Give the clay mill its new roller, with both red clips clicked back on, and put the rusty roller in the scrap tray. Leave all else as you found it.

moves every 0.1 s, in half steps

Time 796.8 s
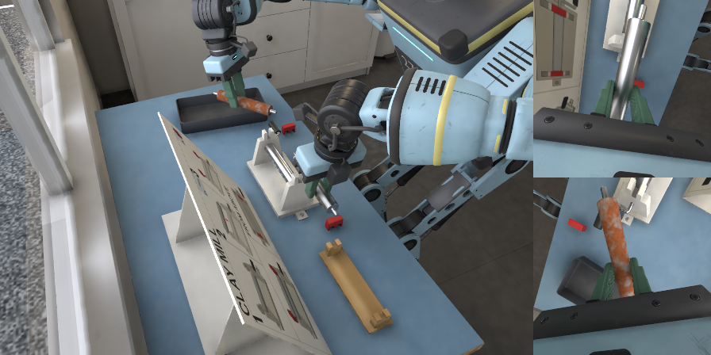C544 R483638458522597489456500410025e509591531 L524638386492598519592500539025e599572344

R452502573501462499500 L464500578
R452508573500462500500 L463500579501500501500e443488534
R452516573500462500500 L464500581e441494537
R453532572501462501500 L466500579504500501500e445498535
R455544568501462501500 L466500573e448512530
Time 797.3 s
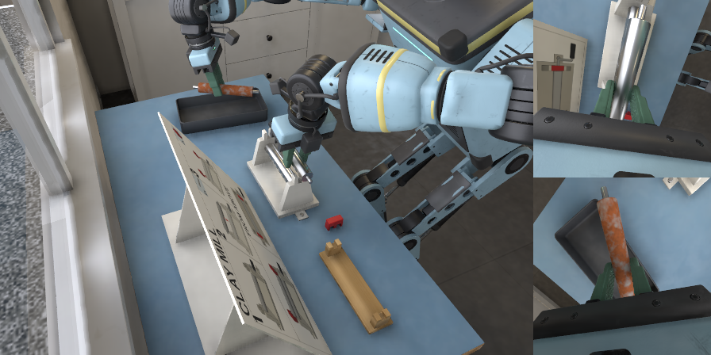C544 R470644477525597498490500401025e508594536 L514638407492598520592500539025e583569354

R465550555500468500500 L472500559e456522521
R474548540500476500500 L480500545501500501500e467520515
R486528523 L490498524e486512506
R496508507 Le494504503
hold
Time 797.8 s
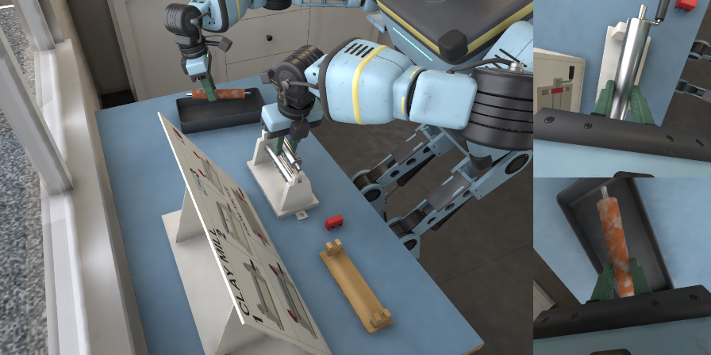C544 R465652484525597501504500400025e508598538 L510639415492597521592500539025e576573358

hold
L500498500
hold
R501504496 L500502500
R503518492 L500510500501500501500
R503532492 L501516496
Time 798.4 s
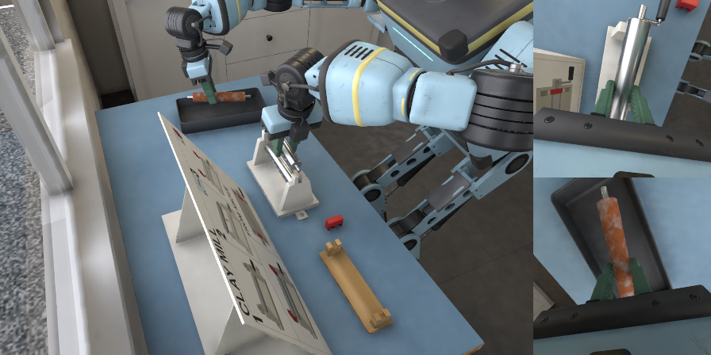C544 R466655483525597501504500400025e508599537 L510640415491597521592500539025e576573357

R501540496501500499500 L504514490500500500500
R501540499 L506510492496500499500
R500538500 L504510496494500497500
R501532501 L500512500492500497500
R500522500 L499518501492500497500e483514508
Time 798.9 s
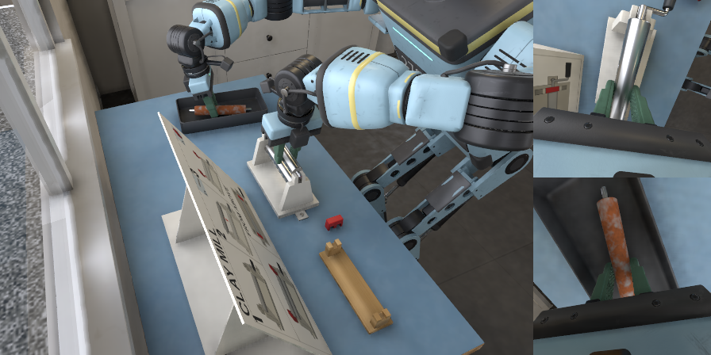C544 R466665483525597501504500400025e508605536 L511644414493598516592500539025e575573358

R500514500 L500522503494500497500e484522504
L500524503e490524499
L500518500e493518499
L500508500500500500500
hold
hold
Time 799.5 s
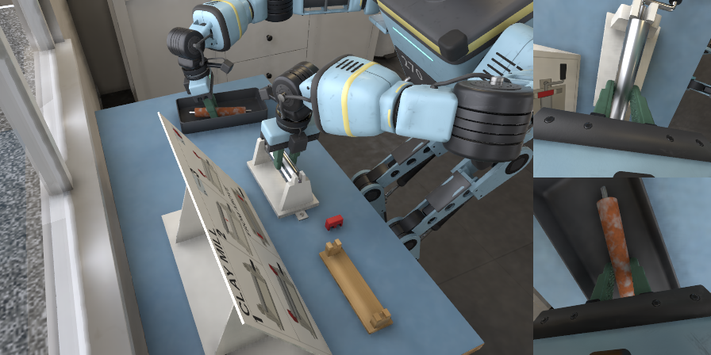C544 R466666483525597501504500400025e508606535 L511648414494599514592500539025e572578358

R500502500500500500525 L500504500499500499531
hold
R500502500 L500502500
hold
hold
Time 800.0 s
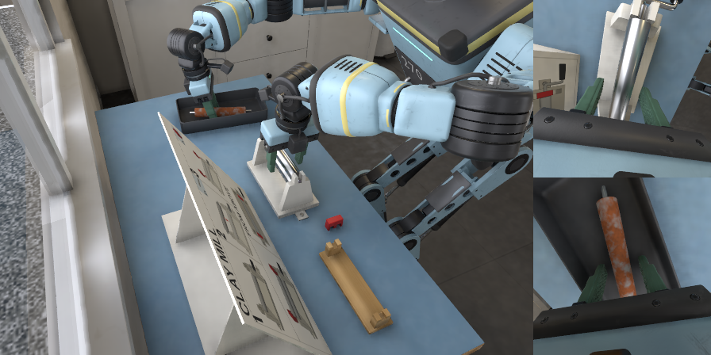C544 R466666483525597501504500400050e508606535 L511649414494599514592500539056e572578359

hold
R500480500 L500492500
R501448499 L500478500
R513432496500508500500 L504464496
R534440489500522500500 L511458489
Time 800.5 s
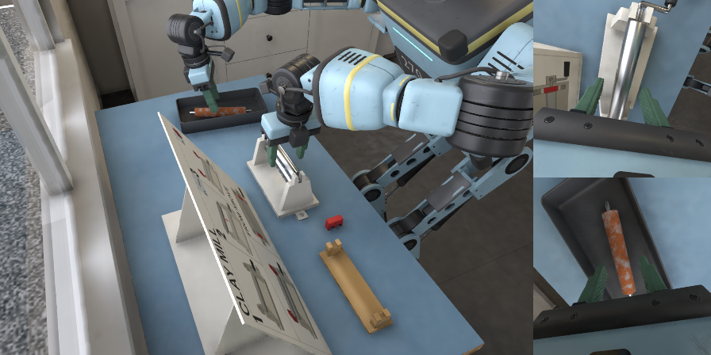C544 R468656482525597500500501400050e508601537 L511643413494599514592500539056e573576358

R548464483500532500500 L520464477
R554486480500536500500 L530480468
R557500480499538499500e503492540 L535494459
R555502479499538499500e503494534 L538502456
R555502479500538500500 L538502459
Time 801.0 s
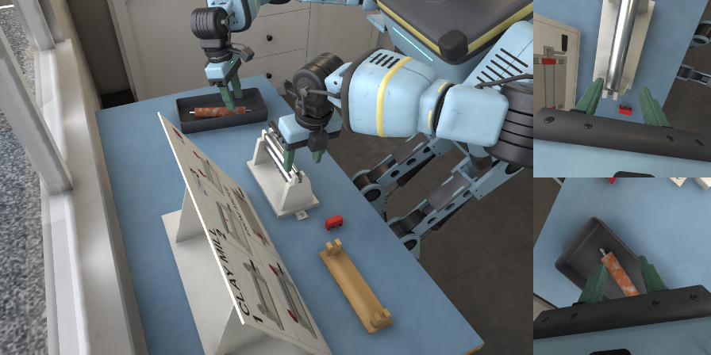C544 R483653477523597492466501406050e508598548 L520640404494599514592500539056e583574351

R557502480500538500500 L538502459
R557500480497538500500 L537502458
R554502480499538499500 L538504456500498500500
R554502480499536499500 L538508459
R554502480500536500500 L537514460
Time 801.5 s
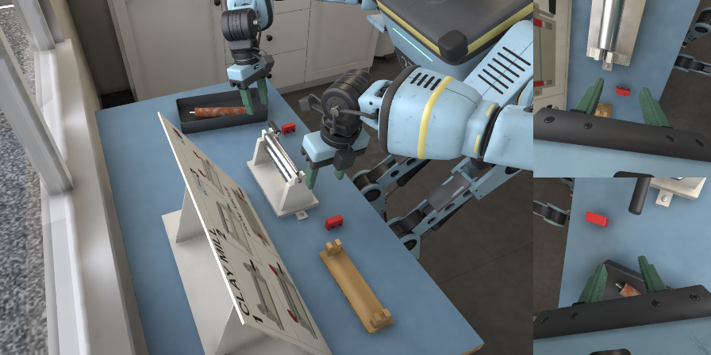C544 R498653472519597484436500423050e509598554 L530641392494599514592500540056e596577343

R554502480500538500500 L533524465e541526476
R554502480499538499500 L527536470
R554502480499538499500 L520544477
R555502482500538500500 L513546487
R551502483500534500500 L506540494
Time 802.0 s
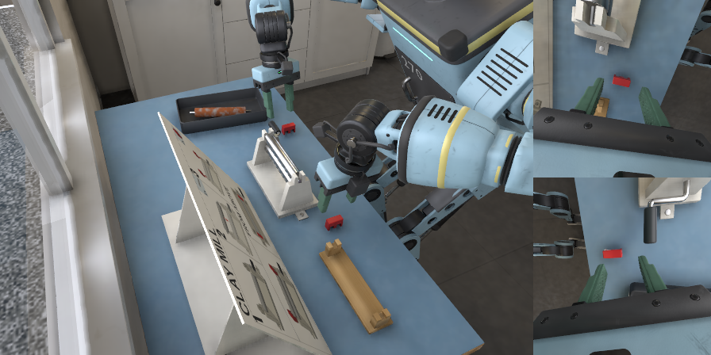C544 R512654467512597479413500450050e510597556 L536651386494599514592500540056e604583339

R540502486500528500500e500486494 L503532497
R527500490499520499500 L500520500e494510500
L500508500
hold
hold
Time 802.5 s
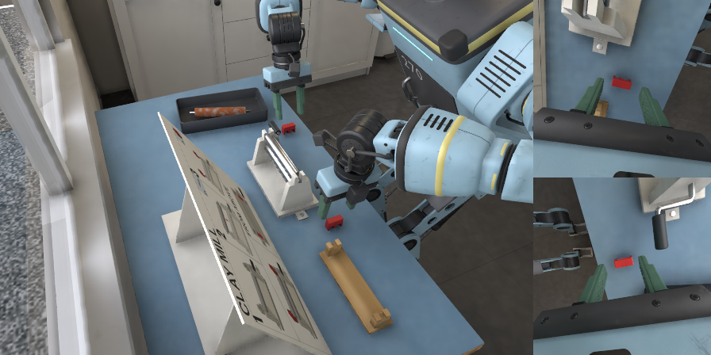C544 R517654465510597477408500461050e510595555 L536655386494599514592500540056e603585338

hold
R500530500 L500524500
R499558501 L500546500500502500500
R499562501 L500552500
R499548501 L500542500
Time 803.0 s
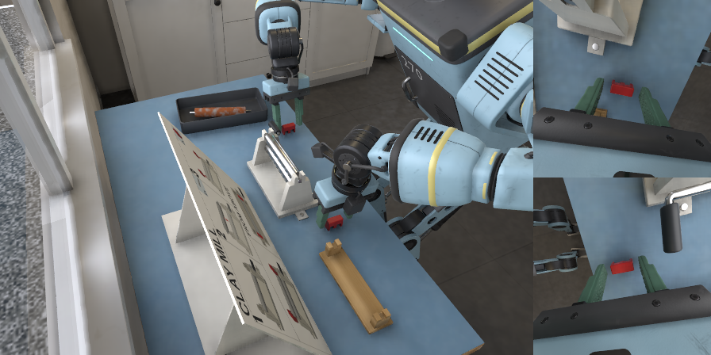C544 R517664465510597477408500461050e509600555 L536663386494599514592500539056e602588338

R501528501501500501500 L500524500
hold
hold
R500500500
R500500500500500500460 L500500500500500500460
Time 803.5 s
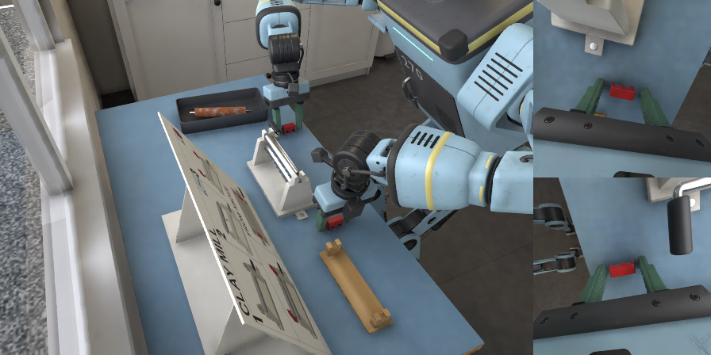C544 R517666465510597478408500461049e509602554 L536665386494599514592500539056e601588339

R500500500500500500460 L500500500500500500460
R500500500500500500460 L500500500500500500460
R500500500500500500490 L500500500500500500460
R500500500500500500490 L500500500
R500500500500500500490
R500494500 L500496500
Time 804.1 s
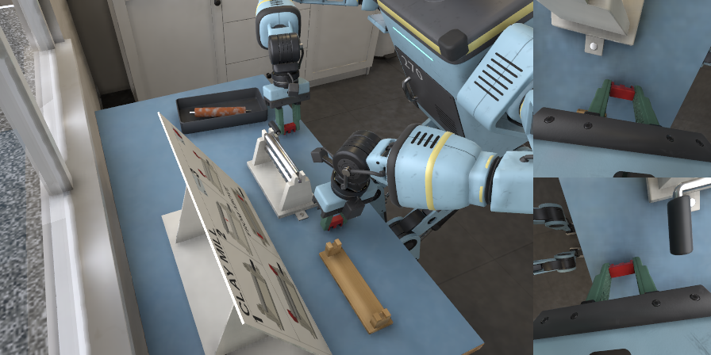C544 R517666465510597478408500461034e509602554 L536665386494599514592500539034e601588339

R499468499e500478500 L500474500
R499436499e501460504 L500450500
R501412499e503454503 L500430500
R500404494e503454497 L499420501
R490408476e501454479 L492418506e504486501
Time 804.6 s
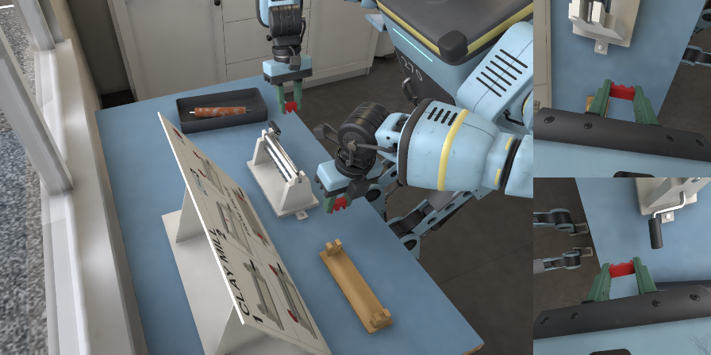C544 R516647464509597477408500461034e510593555 L536649386494599514592500539034e604584339

R477422455e499460456 L483422511e489468511
R469450432500502500500e496474434 L466438523
R462478416 L448454535
R458496409 L438478542
R456502411 L436494544
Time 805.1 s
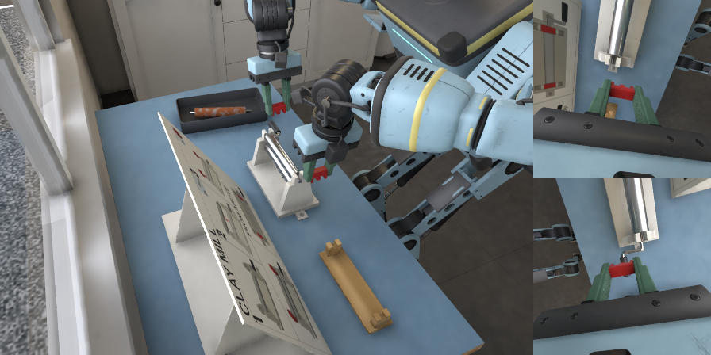C544 R507637444510597478408501461034e509587536 L524637394495599514592499539034e594576345

R465506425 L448504538
R473504442 L460502528
R485502467 L479502516
hold
hold
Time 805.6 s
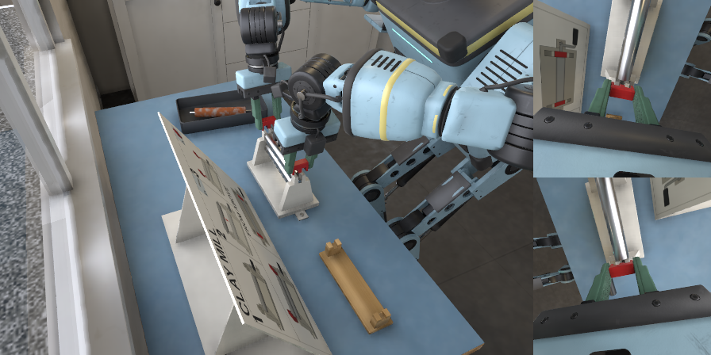C544 R503638434510597477408500461034e510589522 L517637400494599514592500539034e584575350

hold
R500510500503500500500 L501508499
R500518500504500501500 L501518499500498500500
R501522501 L501522499
R501524501501500501500 L500522500
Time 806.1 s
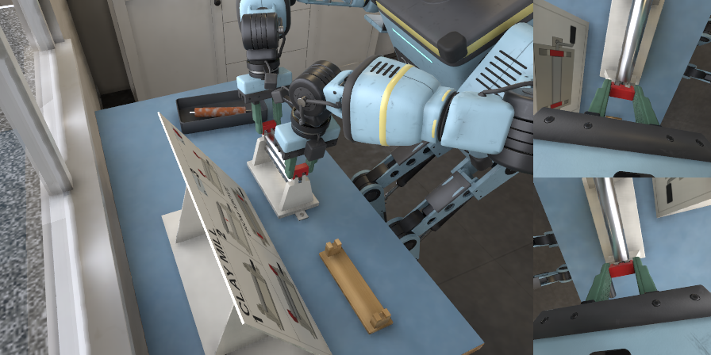C544 R503642434509597479408500461034e510590522 L517641399494599514592500540034e584576350

R499524501 L500522500
R500522500 L500520500
R500518500 L501516499
hold
hold
R501508501 L501506499
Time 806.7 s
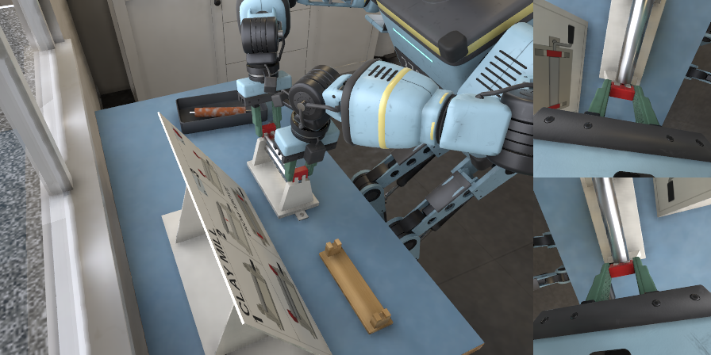C544 R503643434509597479408500461034e510591522 L517642400494599514592500540034e584577350

R501498501 L501498499
L501496499
R501496501
hold
hold
R501498501501500501522 L501498499500500500522
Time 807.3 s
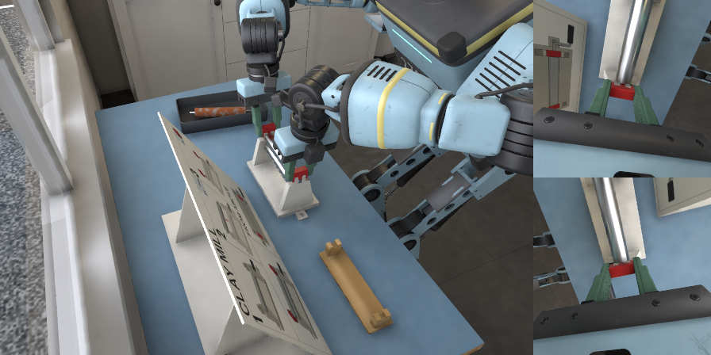C544 R503643434509597479408500462034e510591522 L517642400494599514592500540034e584576350

R501500501 L501500499
hold
hold
R497498500 L499498501
R499492499 L499490501
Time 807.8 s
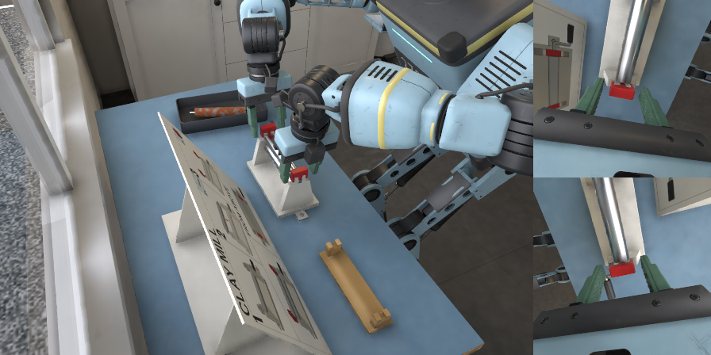C544 R503643434508597479408500461056e510591522 L517642399495599514592499540056e584576350

R500472500 L500472500
R503452503 L504452499
R510432518e504460518 L518432493
R517420537e504450535 L537418486e541478485
R523418554 L552416479
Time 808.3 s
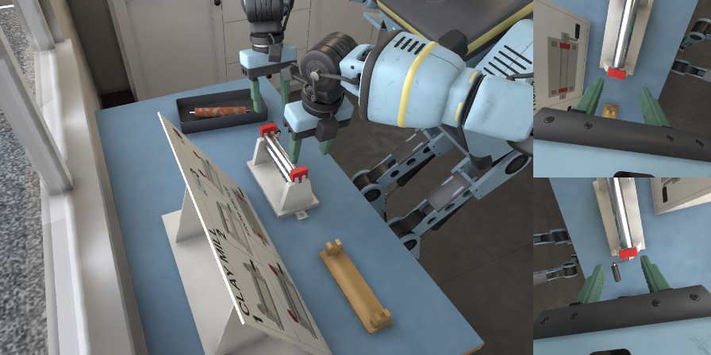C544 R505627439508597479408499461056e511583526 L522625397494599514592500540056e589571349

R525428562 L562428475500500500500
R524440555 L555440476
R518454541 L542456483
R508476523 L523476492
L507492496
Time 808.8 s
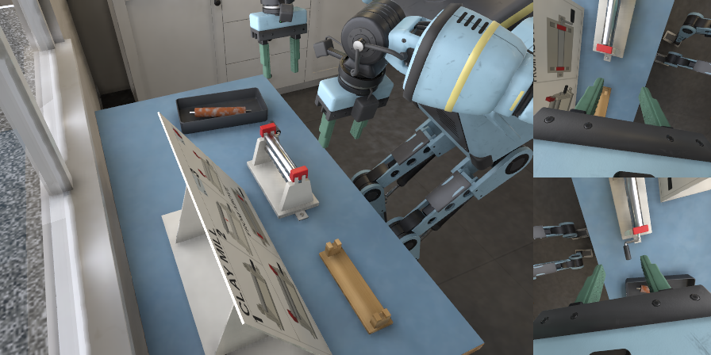C544 R509615450508598479408499461056e512576537 L534613393494599514592500539056e602569345

R500500500
hold
hold
hold
hold
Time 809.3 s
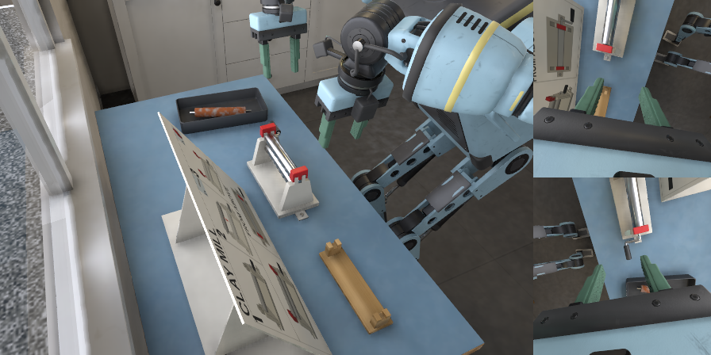C544 R509615450508598479408500461056e512576537 L533614393494599514592500539056e602569345

hold
hold
hold
hold
hold
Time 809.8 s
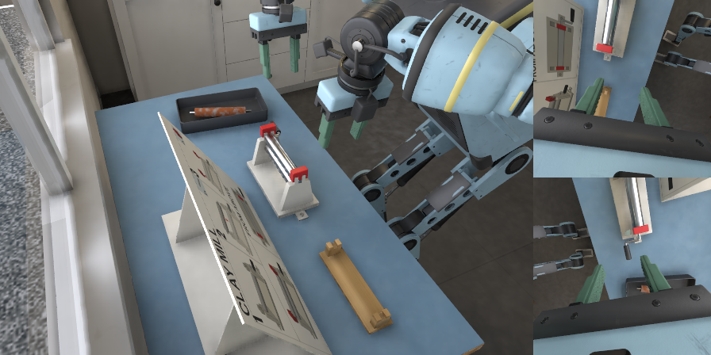C544 R509615450508598479408500461056e512576537 L533614393494599514592500539056e602569345

done
